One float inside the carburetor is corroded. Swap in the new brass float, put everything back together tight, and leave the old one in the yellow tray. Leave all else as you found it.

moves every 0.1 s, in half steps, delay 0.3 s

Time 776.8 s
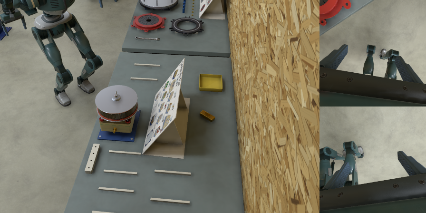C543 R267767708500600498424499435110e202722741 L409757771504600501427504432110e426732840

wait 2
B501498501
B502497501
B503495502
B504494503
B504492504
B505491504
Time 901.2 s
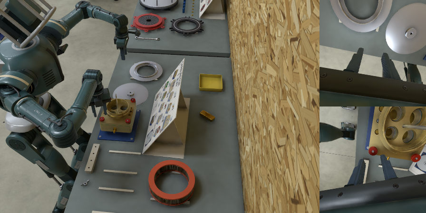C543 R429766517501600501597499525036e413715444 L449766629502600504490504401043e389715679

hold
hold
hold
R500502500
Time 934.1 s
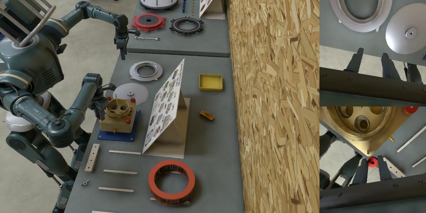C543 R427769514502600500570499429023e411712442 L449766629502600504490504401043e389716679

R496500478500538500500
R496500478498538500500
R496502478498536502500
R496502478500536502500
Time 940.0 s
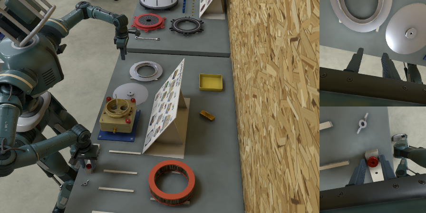C543 R419795467499600499401499515033e366718416 L449766629502600504490504401043e389716679

R507480507500516500500
R509482511500522500500
R511482515500528500500
R512480517500532500500
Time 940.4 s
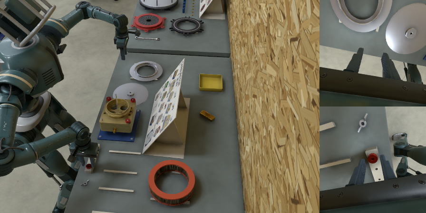C543 R419791467499600499402499518033e366717416 L449766629502600504490504401043e389716679

R512480517500534500500
R511480515500534500500
R511480515500534500500e520492504
R514480517500534500500 Le498494500
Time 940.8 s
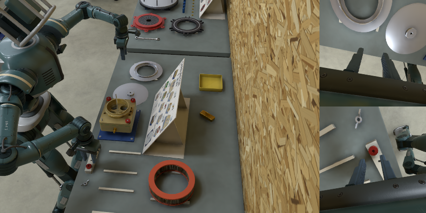C543 R422787470499600499407499538033e369717417 L449766629502600504490504401043e389716679

R514480517500534500500e521496506
R511484515500534500504 Le498494500
R509484515500534500500e517504506
R512480517500534500500
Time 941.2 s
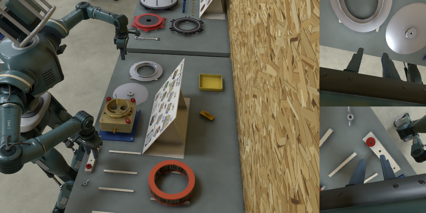C543 R425782473499600499421499561033e374715418 L449766629502600504490504401043e389716679

R511482515500534500500
R513480515500534500500
R511480515500534500500
R514480517500534500503
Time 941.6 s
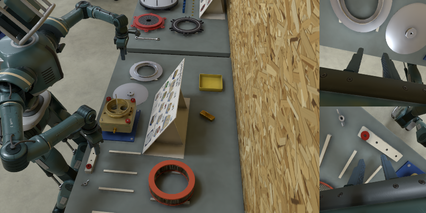C543 R427778477498600500439499580037e378716419 L449766629502600504490504401043e389715679

R514482517500534500500
R514484519500534500495
R514488519500534500500
R516490519500534500500e525492512
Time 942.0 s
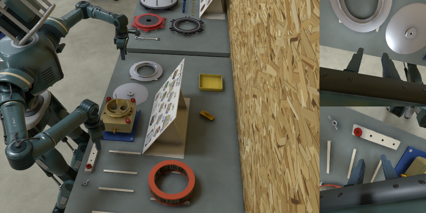C543 R430774480498600500463499593040e383715421 L449766629502600504490504401043e389715679

R518494520500536500500 Le498498502
R518496522500536500500
R518496522500534500500
R518496522500534500500
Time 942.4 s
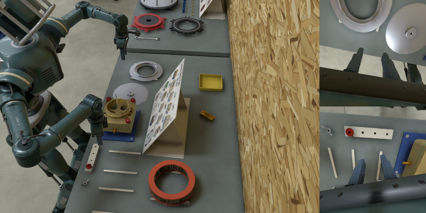C543 R434771484498600501488499599035e388715424 L449766629502600504490504401043e389716679

R518496522500536500500
R518496522500536498500
R518496522500534498500
R518496522500534500500
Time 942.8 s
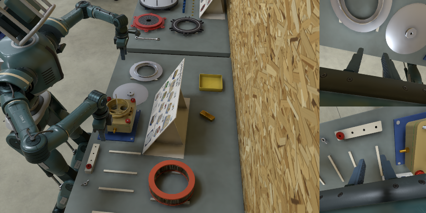C543 R438770489498600501516499599035e394714427 L449766629502600504490504401043e389715679

R518496522500534500500
R518494522500536500500
R518494522500536500500
R518496522500534500500
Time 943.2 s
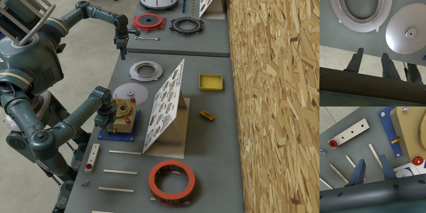C543 R442769494499600501545499589035e401715432 L449766629502600504490504401043e389715679

R518496522502534500500e520494518
R520496522502536498500
R520494522500536498500
R518494522500534500500
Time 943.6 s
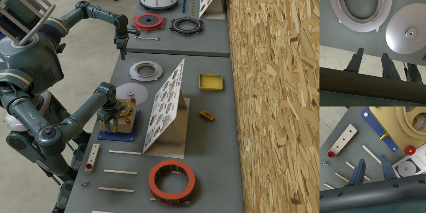C543 R446768498499600501565500576035e405715436 L449766629502600504490504401043e389715679

R518496522500534500500
R518496522500536500500
R518496522500534500500
R518496522500534500500
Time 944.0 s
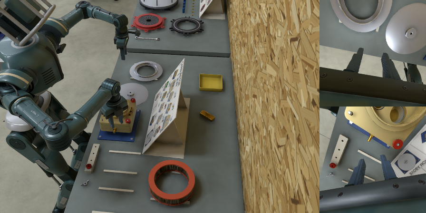C543 R450767503500600502583499556035e409714440 L449766629502600504490504401043e389715679

R518496522500534500500
R518496522500536500500
R518496520500536500500
R518496520500534500500
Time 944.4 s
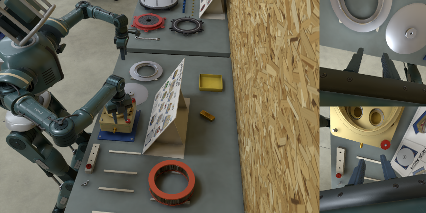C543 R454766508501600501595499531035e414714445 L449766629502600504490504401043e389715679

R516498521500530500500
R514502517500526500500
R509508511500518498500
R505512508500512498500
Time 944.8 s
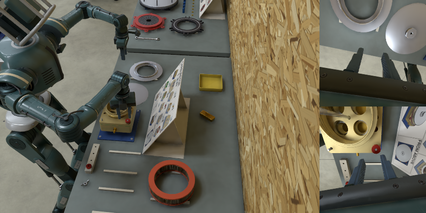C543 R458765513501600501600499504035e417714450 L449766629502600504490504401043e389715679

R502510504
R500508500
hold
hold
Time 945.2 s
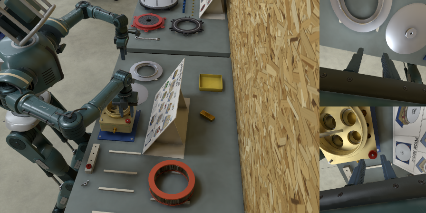C543 R460767516501600501599499488035e419715454 L449766629502600504490504401043e389715679

hold
R500502500
R500506500
R500512500
R500516500500500500503
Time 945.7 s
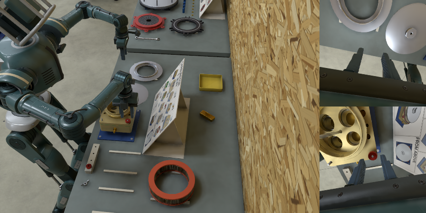C543 R459768515502600501599499488035e419715453 L449766629502600504490504401043e389715679

R500520500
R500524500500500500497
R500522500
R500518500e500502500
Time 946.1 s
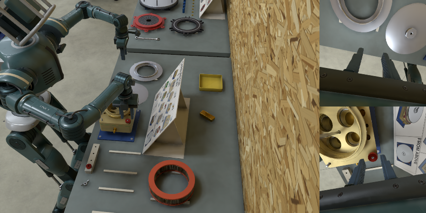C543 R459770516502600501599499488035e419716453 L449766629502600504490504401043e389715679

R502514500
R502508500
hold
hold
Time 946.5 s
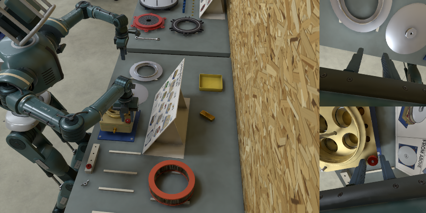C543 R459775516501600501599499489032e419718453 L449766629502600504490504401043e389716679

R498500500500500500468
hold
R500500500
hold
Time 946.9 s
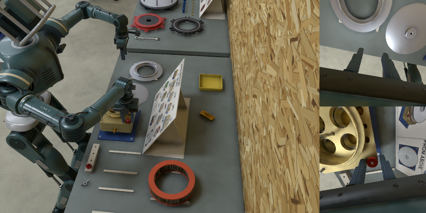C543 R460776515502600501599499488032e419718454 L449766629502600504490504401043e389716679

hold
hold
R502500500500494500500
R502500500500484500500
R502500500500470500500
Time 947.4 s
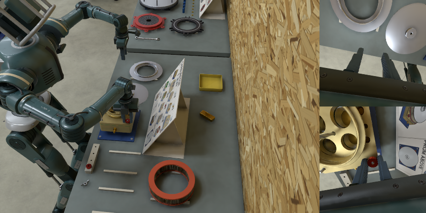C543 R459776516501600501599499489023e419718453 L449766629502600504490504401043e389716679

R502500500500454500500
R502500500500440500500
R502500500500430500500
R502500500500418500500
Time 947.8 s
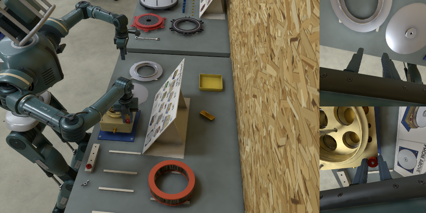C543 R460776516501600501600499501023e419718453 L449766629502600504490504401043e389716679

R502500500500410500500
R502500500500404500500
R502500500500400500500
R502500500500400500500
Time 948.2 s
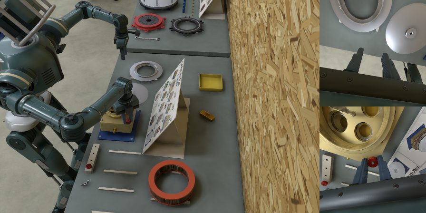C543 R460776516501600502586499551023e419718453 L449766629502600504490504401043e389716679

R502500502500398500500
R504500502500398500500
R504500502500400500500
R502500502500398500500
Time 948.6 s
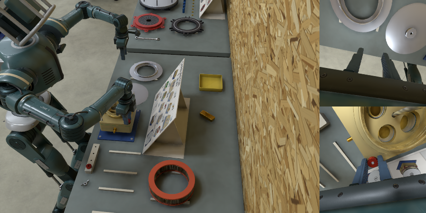C543 R460776516499600502529499596023e419717453 L449766629502600504490504401043e389716679

R502500502500398498500
R502500502502398498500
R502500502502398500500
R502500504500398500500
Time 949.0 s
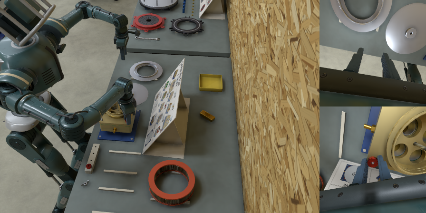C543 R460776517498600500454499589023e419717453 L449766629502600504490504401043e389716679

R502500504500398500500
R502500504500400500500e502490502
R500500504502400500500 Le498496500
R500500504502398500500e500496500
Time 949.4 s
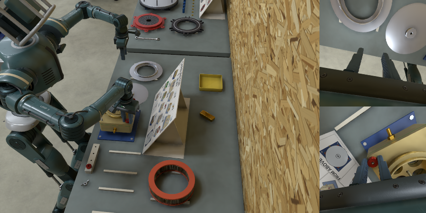C543 R460776517498600499405499532023e419716453 L449766629502600504490504401043e389716679

R500500504500398500500
R500500504500398500500
R500500504500398500500
R500500502500398500500
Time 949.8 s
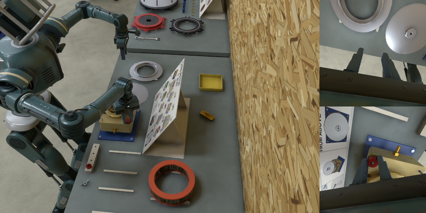C543 R459776517500600498409499458023e419714453 L449765629502600504490504401043e389716679

R500500502500398500500
R498500502500398502500
R498500502500402500500
R498500502500410500500
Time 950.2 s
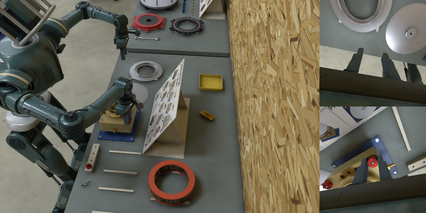C543 R459776516501600498465499406023e419714453 L449766629502600504490504401043e389716679

R498500502500424500500
R500500500500446500500
R500500500500466500500
R500500500500484500500
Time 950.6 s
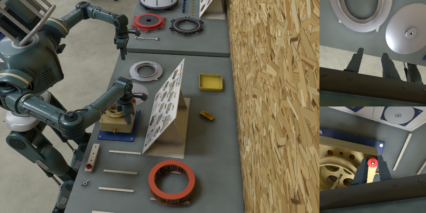C543 R459776516502600500537499407023e419714453 L449766629502600504490504401043e389716679

hold
hold
R500500500500500500515
R500500500500500500509
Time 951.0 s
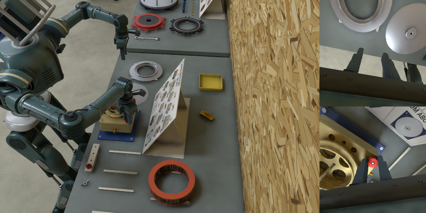C543 R459776516502600500562499422023e419714453 L449766629502600504490504401043e389716679

hold
hold
hold
hold
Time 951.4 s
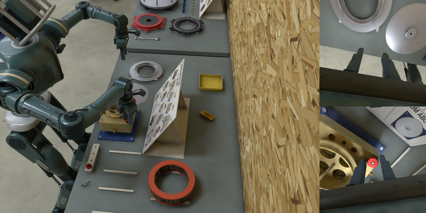C543 R459776516502600500562499422032e419714453 L449766629502600504490504401043e389716679

R500498500500502500500
R500500500500512500500
R500500500500524500500
R500500500500546500500
R500500500500568500500
R498500500500586500500
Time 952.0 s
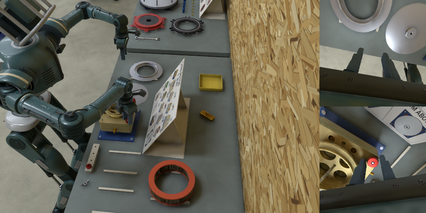C543 R459776516502600500557499418032e419714453 L449766629502600504490504401043e389716679

R498500500500598502500
R500500500500602502500e500496502
R500502500500602500500
R500502500500602500500
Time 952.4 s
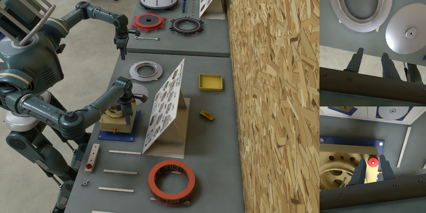C543 R459775516502600499505499400032e419715453 L449766629502600504490504401043e389716679

R500502500500602500500
R500498500500602500500
R500498500500602500500e502498500
R500500500500602500500 Le500506502
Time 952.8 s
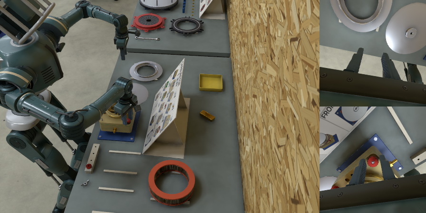C543 R459776517500600498433499426032e419715453 L449766629502600504490504401043e389714679

R500498500500602500500
R500498500500602500500
R500502500500602500500
R500502500500602500500
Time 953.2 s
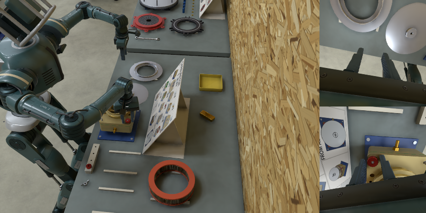C543 R460775517499600499400499495032e419715453 L449766629502600504490504401043e389716679

R500500500500602500500
R500500500500602500500
R500500500500602500500
R500500500500602500500e500496500
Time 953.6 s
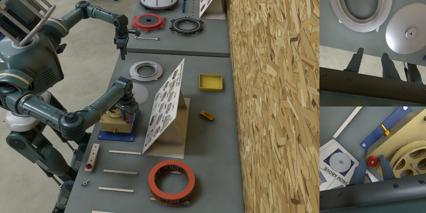C543 R460776517498600500426499567032e419716453 L449766629502600504490504401043e389715679

R500500500500602500500
R500500500500602500500
R500500500500602500500
R500500500498602500500
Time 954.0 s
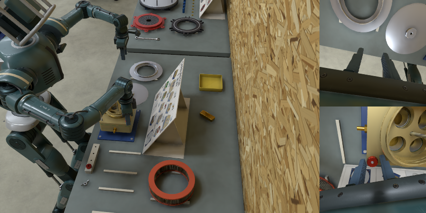C543 R461775516499600501495499600032e419716453 L449766629502600504490504401043e389715679

R500500500500602500500
R500500500500602500500
R500500500500602500500e502498500
R500500500500592500500 Le500504500
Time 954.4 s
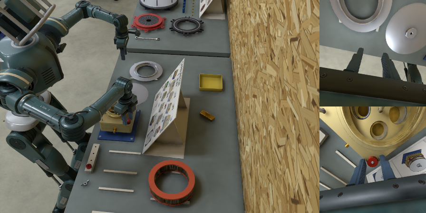C543 R460776516500600501567499574032e419717453 L449766629502600504490504401043e389715679

R500498500500578500500
R500500500500556500500
R500504500500534502500
R502500500500516500500
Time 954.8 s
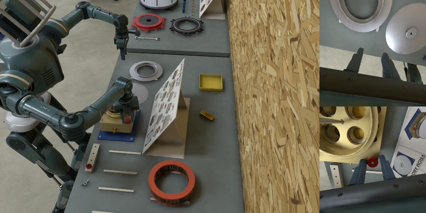C543 R460775516501600501599499511032e419717453 L449765629502600503490504401043e389716679

hold
hold
R500500500500498500468
hold
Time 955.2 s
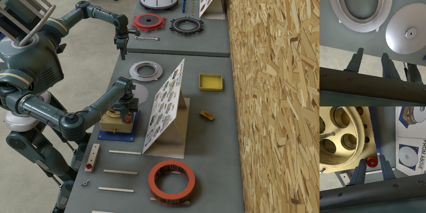C543 R460776516501600501599499488032e419717453 L449766629502600504490504401043e389715679

hold
hold
hold
R500494500
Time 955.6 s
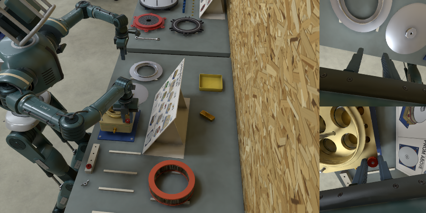C543 R459776515501600501599499489024e419717453 L449766629502600504490504401043e389715679

R500490500500498500500
R500490500500490500500
R500490500500476500500
R500490500500454500500
R500490500500432500500
R500490500500414500500
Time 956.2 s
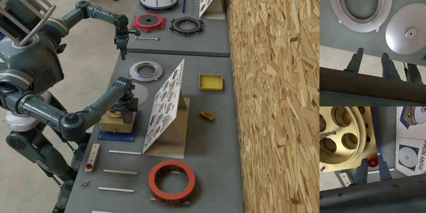C543 R459776515501600501600499492023e419717453 L449766629502600504490504401043e389715679

R502490500500402500500
R502490500500398500500
R502490500500398500500
R502490500500398500500
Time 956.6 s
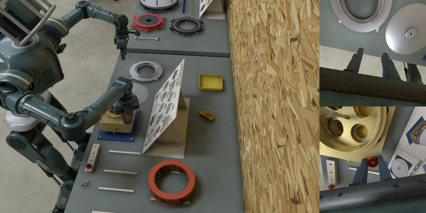C543 R460776516500600501592499540023e419716453 L449766629502600504490504401043e389715679

R502490500500398500500
R502490502500396498500
R502490502502398498500
R502490502502398500500
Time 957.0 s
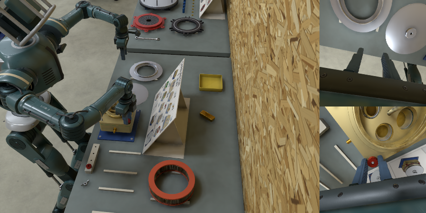C543 R460776516499600501537499593023e419716453 L449766629502600504490504401043e389715679

R502490502500398500500
R502490502502396498500
R502492502502396498500
R502492502502398500500
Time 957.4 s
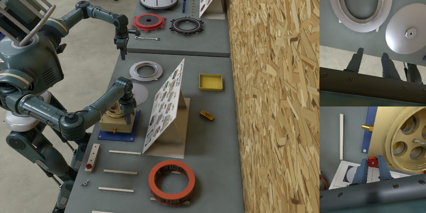C543 R460776517498600500461499592023e419716453 L449766629502600504490504401043e389715679

R502492502500398500500
R502492504500398500500
R500492504502398500500
R500492502502396500500
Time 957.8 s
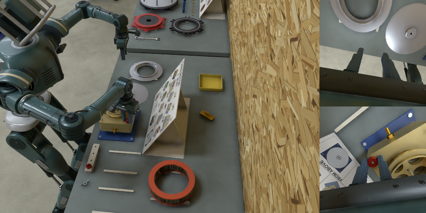C543 R460775517498600499407499537023e419716453 L449766629502600504490504401043e389715679

R500492502502398500500
R500492502500398500500
R500492502500396500500
R500492502500396500500
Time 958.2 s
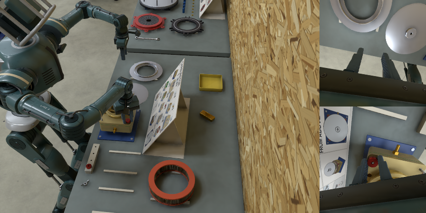C543 R459775517499600498408499460023e419715453 L449766629502600504490504401043e389715679

R500492502500398500500
R498492502500398500500
R500492502500400500500
R500492502500408500500
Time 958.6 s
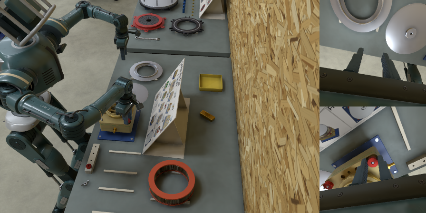C543 R459775516501600498464499407023e419715453 L449766629502600504490504401043e389715679

R500492500500422500500
R500492500500444500500
R500492500500466500500
R500492500500484500500
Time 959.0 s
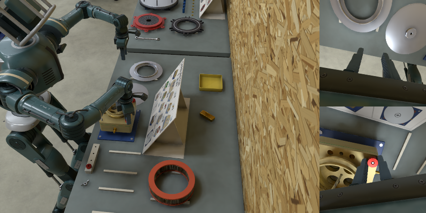C543 R459775516502600499536499407023e419715453 L449766629502600504490504401043e389715679

hold
hold
R500492500500500500515
R500492500500500500508
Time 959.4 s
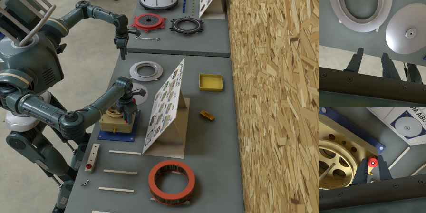C543 R459775516502600500562499422023e419715453 L449766629502600504490504401043e389715679

hold
hold
hold
R498506500
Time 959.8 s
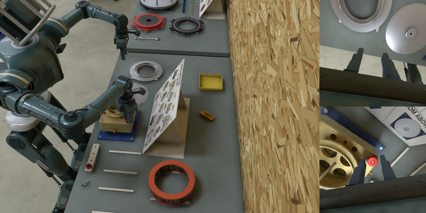C543 R459774516502600500563498422038e419714453 L449766629502600504490504401043e389715679

R498508500500502500500
R500506500500512500500
R500502500500524500500e500494500
R500500500500546500500
